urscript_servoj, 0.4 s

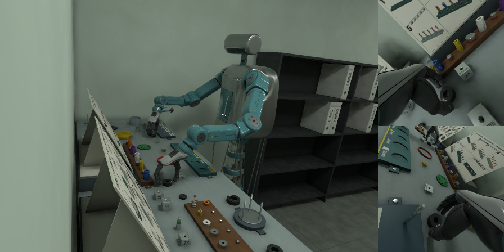R joints 49 13 -47 66 55 -60 -28, 555 -49 25, 0 0 -100, 53 85 0, 46, tips 15 16 125, 24 76 125, 6 77 125. L joints 29 46 -5 60 47 -53 -6, 523 569 24, 0 0 -100, -97 -22 0, 49, tips 15 -14 124, 24 -78 125, 7 -78 125. Torso joints 399. Base. Camera 652 1504 514, -20 -94 -26, -98 18 10
servoj([0.8611, 0.2227, -0.8145, 1.1490, 0.9672, -1.0546, -0.4927]) # right
rq_move(133) # right
set_thumb([0.015, 0.016, 0.125]) # right
set_index([0.024, 0.076, 0.125]) # right
set_middle([0.006, 0.077, 0.125]) # right
servoj([0.5049, 0.8055, -0.0948, 1.0422, 0.8258, -0.9250, -0.1095]) # left
rq_move(125) # left
set_thumb([0.015, -0.014, 0.124]) # left
set_index([0.024, -0.078, 0.125]) # left
set_middle([0.007, -0.078, 0.125]) # left
set_torso([0.399])
set_base([0.000, 0.000, 0.0000])

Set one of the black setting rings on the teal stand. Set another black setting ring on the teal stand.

servoj([0.8573, 0.2174, -0.8151, 1.1324, 0.9679, -1.0421, -0.5052]) # right
rq_move(170) # right
set_thumb([0.015, 0.023, 0.125]) # right
set_index([0.024, 0.068, 0.125]) # right
set_middle([0.006, 0.069, 0.125]) # right
servoj([0.5064, 0.7981, -0.0978, 1.0277, 0.8239, -0.9114, -0.1170]) # left
rq_move(161) # left
set_thumb([0.015, -0.021, 0.124]) # left
set_index([0.024, -0.070, 0.125]) # left
set_middle([0.007, -0.070, 0.125]) # left
